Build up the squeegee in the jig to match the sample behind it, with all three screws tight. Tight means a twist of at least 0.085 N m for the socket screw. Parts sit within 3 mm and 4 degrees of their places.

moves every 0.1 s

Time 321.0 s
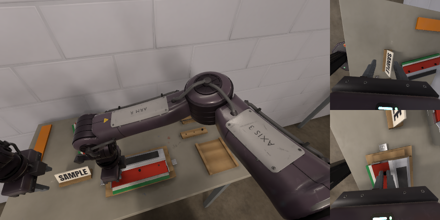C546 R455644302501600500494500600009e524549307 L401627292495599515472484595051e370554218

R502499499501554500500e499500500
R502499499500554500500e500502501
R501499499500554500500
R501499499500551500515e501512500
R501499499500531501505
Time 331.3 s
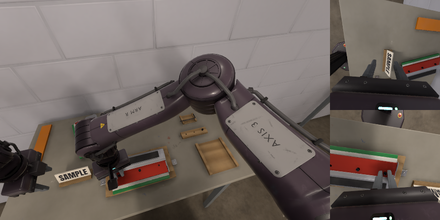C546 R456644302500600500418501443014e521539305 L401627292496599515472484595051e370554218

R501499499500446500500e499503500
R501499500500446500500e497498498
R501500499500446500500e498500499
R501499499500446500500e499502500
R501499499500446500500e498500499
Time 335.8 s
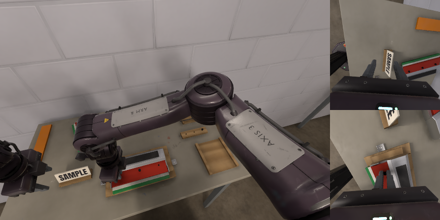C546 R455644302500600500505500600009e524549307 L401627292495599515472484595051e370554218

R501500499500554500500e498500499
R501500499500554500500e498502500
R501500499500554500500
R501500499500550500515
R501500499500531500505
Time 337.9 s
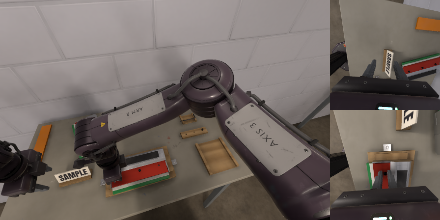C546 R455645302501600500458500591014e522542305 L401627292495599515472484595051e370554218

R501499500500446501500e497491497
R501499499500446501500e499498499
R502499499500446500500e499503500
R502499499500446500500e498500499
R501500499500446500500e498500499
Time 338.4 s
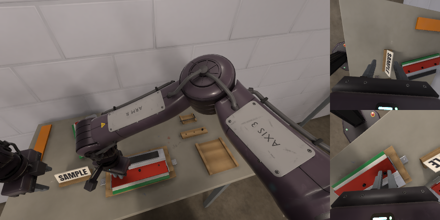C546 R456645302500600500401500511014e521539305 L401627292495599515472484595051e370554218

R501499499501446500500e498500499
R501499499500446500500e498500499
R501500499500446500500e498501499
R501499499500446500500e499503500
R501499499500446500500e499503500
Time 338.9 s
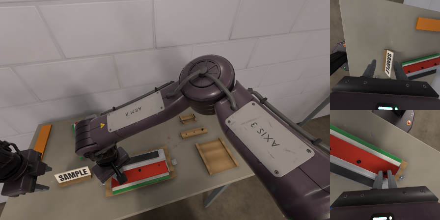C546 R455645302501600500432500427014e521540305 L401627292496599515472484595051e370554218

R501499499500446500500e498500499
R502500499500446500500e499498499
R502499499500446500500e500500500
R501499499500446500500e500500500
R501499499500446500500e498501499
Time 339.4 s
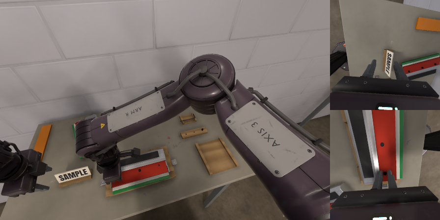C546 R456645302500600500537500407014e521539305 L401627292496599515472484595051e370554218

R501499499500446500500e499503500
R501499499500446500500e498500499
R501500500500446500500e497498498
R501500499500446500500
R501499499500450500500
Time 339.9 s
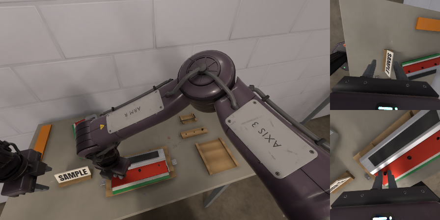C546 R455645302500600500599500484014e520537304 L401627292495599515472484595051e370554218

R501499499500469500500
hold
R501499499500499500500
R502499499500500500486
hold
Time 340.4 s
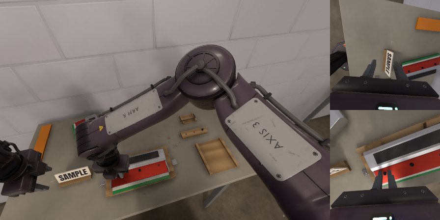C546 R456645302500600500600500502014e519534302 L401627292496599515472484595051e370554218

R501499499
hold
hold
hold
R501499499500504500500
R501500499500523500500
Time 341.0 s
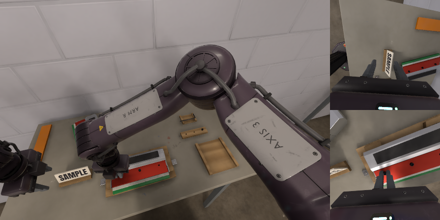C546 R456644302500600500600500499008e519535303 L401627292496599515472484595051e370554218

R501500499500543500500
R501500499500552500500
R501500499500554501500
R501500499500555501500
R501500499500554500500
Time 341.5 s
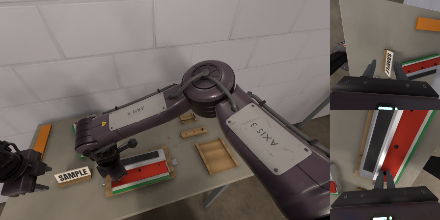C546 R456644302500600500559500419008e523544306 L401627292496599515472484595051e370554218

R501500499500554500500
R501500499500554501500
R501500499500554501500e501509501 Le499499501
R501500499500554500500e498501498
R501500499500554500500e497501499 Le499498501
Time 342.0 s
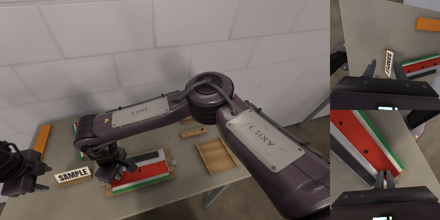C546 R456644302500600500470500405008e524549307 L401627292495599515472484595051e370554218

R501500499500554500500e498500499
R501500500500554500500e498500499
R501500500500554500500e498501500
R501500500501554500500e498501500
R501500500501554500500e498501500
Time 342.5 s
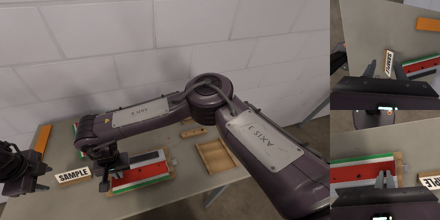C546 R455645302500600500401500487008e524550307 L401627292495599515472484595051e370554218

R501500500500554500500e498500499
R501500500500554500500e498501500
R501500500500554500500e499502499
R501500500500554500500e498500499 Le499500501
R501500500501554500500e498501499 Le500499501
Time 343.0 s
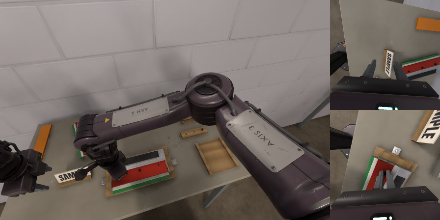C546 R455645302500600500437500578008e524550308 L401627292495599515472484595051e370554218

R501500499501554500500e498500498
R501500499500554500500e498501499
R501500499500554500500e498501500
R501500499500554500500e498500500
R501500499500554500500e498501500
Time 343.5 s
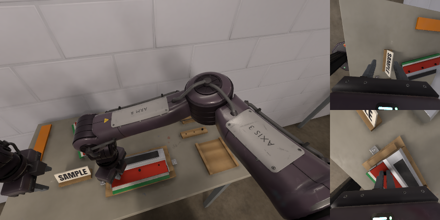C546 R455644302500600500535500594008e524549307 L401626292495599515472484595051e370554218

R501500499500554500500
R501500499500550500515
R501500499500531500506
R501499499500511501500
hold
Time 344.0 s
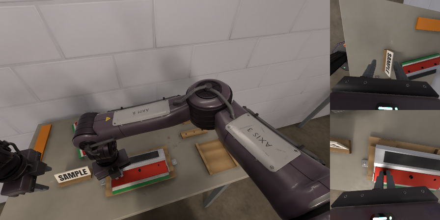C546 R455644302500600500587500550009e525554308 L401626292496599515472484595051e370554218

hold
hold
hold
hold
R502500499500478500500e495490499
R501500499500456500500
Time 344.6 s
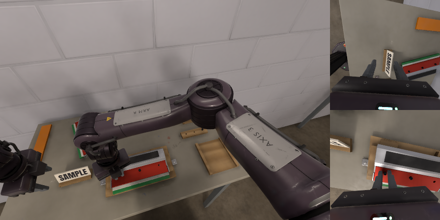C546 R456645301500600500579500561014e525553308 L401627292496599515472484595051e370554218

R501499499501449500500
R501499499501449500500
R501499499500448500500
R501499499500448500500e491483494
R501499499500449500500
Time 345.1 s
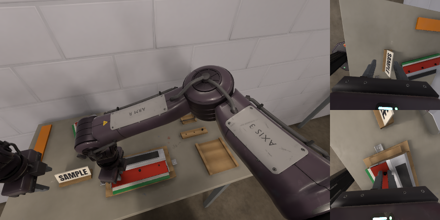C546 R455645301500600500493500600014e523544306 L401627292495599515472484595051e370554218

R501499499500449500500
R502499500500448500500e494493496
R502499499500448500500e498499499
R502500499500449500500e498500499
R501500499500449500500e498500499
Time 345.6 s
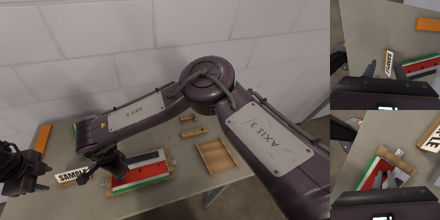C546 R456645302500600500413500550014e521540305 L401627292496599515472484595051e370554218

R501499499500448500500e498501499
R501499499500448500500e500501500
R501499499500449500500e499503500
R501499499500449500500e500500500
R501500499500449500500e498500499
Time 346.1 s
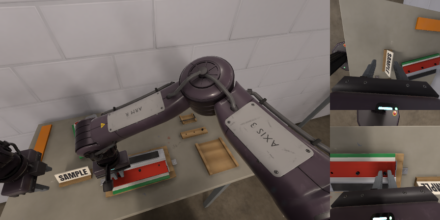C546 R456645302500600500411500455014e521540305 L401627292496599515472484595051e370554218

R501499499500448500500e500500500
R501499499500448500500e500500500
R501499499500449500500e500500500
R501500499500449500500e500500500
R501500499500448500500e498501499
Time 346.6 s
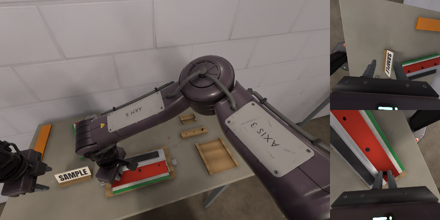C546 R455645302500600500488500401014e521540305 L401627292496599515472484595051e370554218

R502499499500448500500e498500499
R501499499500452500500e500500500
R501499499500470500500
hold
hold
